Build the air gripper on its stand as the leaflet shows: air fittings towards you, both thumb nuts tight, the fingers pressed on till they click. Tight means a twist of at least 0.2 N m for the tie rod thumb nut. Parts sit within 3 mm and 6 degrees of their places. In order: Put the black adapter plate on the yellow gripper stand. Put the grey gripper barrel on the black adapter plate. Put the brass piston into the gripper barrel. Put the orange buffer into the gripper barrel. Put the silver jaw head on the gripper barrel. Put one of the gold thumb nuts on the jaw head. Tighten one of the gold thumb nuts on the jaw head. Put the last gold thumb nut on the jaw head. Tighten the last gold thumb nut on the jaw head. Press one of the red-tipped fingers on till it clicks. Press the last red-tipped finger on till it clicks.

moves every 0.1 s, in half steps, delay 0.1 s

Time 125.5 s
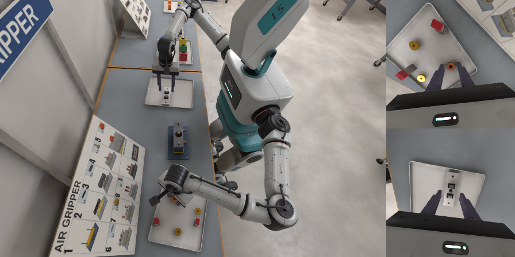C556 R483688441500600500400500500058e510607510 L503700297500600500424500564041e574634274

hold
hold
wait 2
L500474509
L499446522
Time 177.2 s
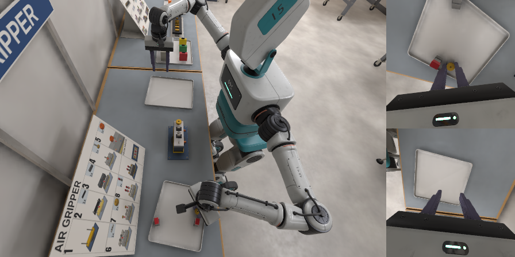C556 R475664452500600500400500495058e516604515 L527700285499600500452500588025e601637272

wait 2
L495480513500492500500
L489458533500480500500
L480446564501464498500
L471448589501452498500
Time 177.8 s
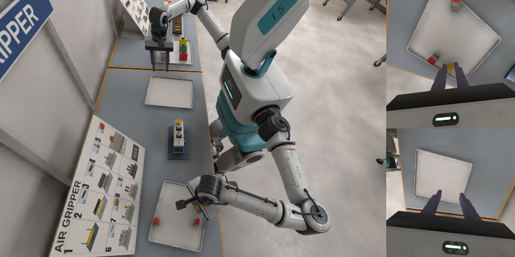C556 R475664452500600500400500495058e516604515 L525694290499600500442500582025e599637272

L467452600500446500500
L465454604500444500500
L465456604502444501500e411468518
L467460605502446501500e412462525
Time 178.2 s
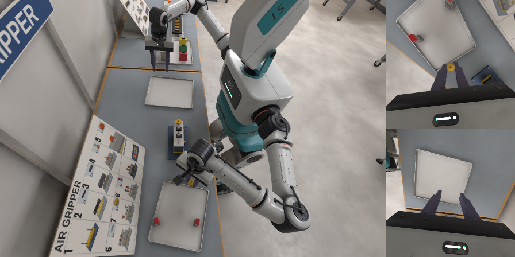C556 R475664452500600500400500495058e516604515 L517683312500600499415500552025e582633273

L467462605502446501500e412462533
L466464606503446499500e410464541
L465466604503446499500e415458550
L468468598502450501500e424460553
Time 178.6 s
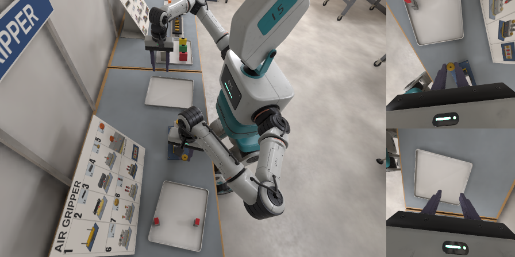C556 R475664452500600500400500495058e516604515 L510675335500600499401500514025e562624280

L474476579501462503500
L482486556501476503500
L488496532502488501500
L493504517
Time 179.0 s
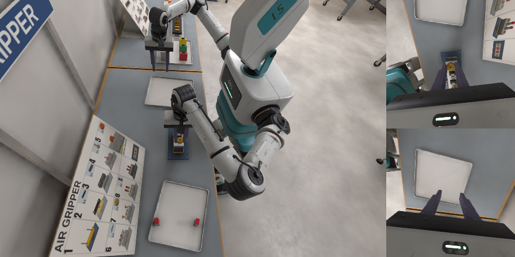C556 R475664452500600500400500495058e516604515 L505670351500600499401500489025e548617290

L499508506
L499508502
L500506500
L500504500
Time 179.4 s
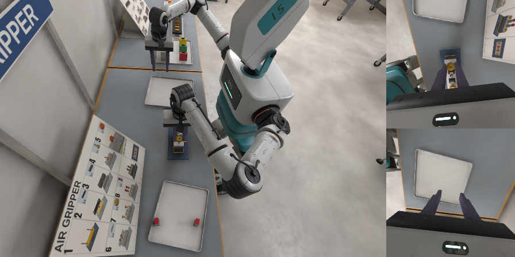C556 R475664452500600500400500495058e516604515 L504672352500600500401500489025e546617292

hold
hold
hold
L500504500
L500510500
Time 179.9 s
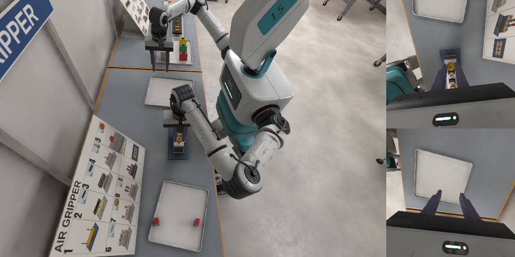C556 R475664452500600500400500495058e516604515 L504672352500600500401500489025e546618291

L500512500
L500512500
L500510500
L500510500
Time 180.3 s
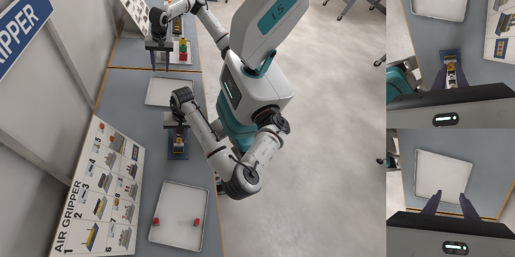C556 R475664452500600500400500495058e516604515 L504675352500600500401500489025e546619291

L500510500
L500508500500506500500
L500504500500536500500
L500502500500572500500
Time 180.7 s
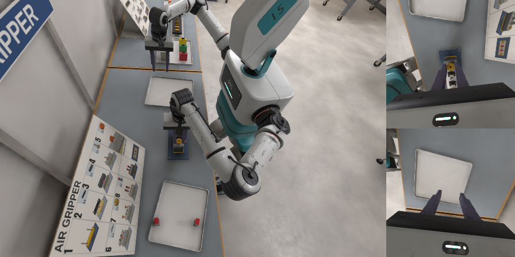C556 R475664452500600500400500495058e516604515 L504677352500600500400500494025e546620291

L500502500500598500500
L500502500500612500500e499510497
L500502500500616500500
L500502500500618500500
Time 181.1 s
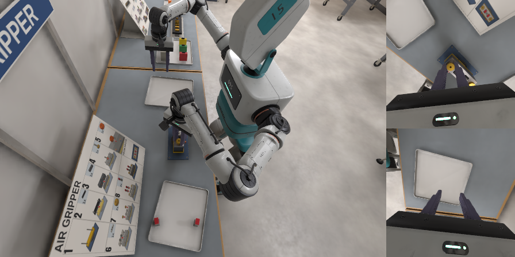C556 R475664452500600500400500495058e516604515 L504677352499600500423500564025e545622291

L500502500501618498500
L500502500500618500500e497510501
L500502500500618500500
L500502500500616500500
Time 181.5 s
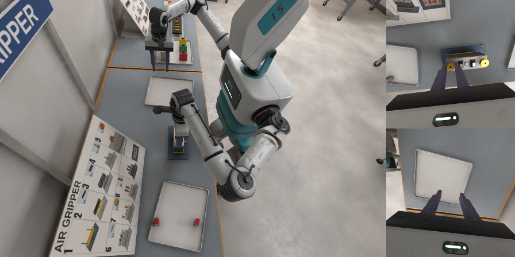C556 R475664452500600500400500495058e516604515 L504677352500600500502500600025e545625291

L500502500500616500500
L500502500500618500500e500498500
L500502500500618500500e502488501
L501502498500618500500
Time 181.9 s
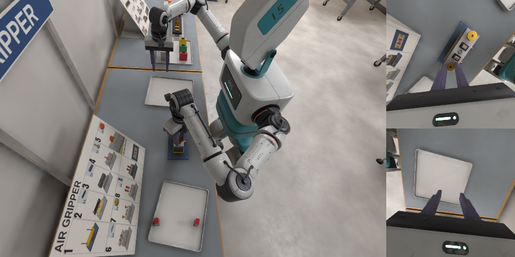C556 R475664452500600500400500495058e516604515 L504677352500600501579500562025e544627291

L501502498500618500500
L501502498500618500500e500502500
L501502498500616500500e504484500
L501502498500616500500
